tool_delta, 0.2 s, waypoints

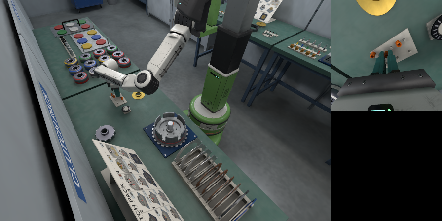R -323 828 875, 1 100 0, 21 0 -98, 11. Base. Camera 1721, 1 75 66, 100 -1 0

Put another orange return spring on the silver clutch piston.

R502503477500499500489 B500500500
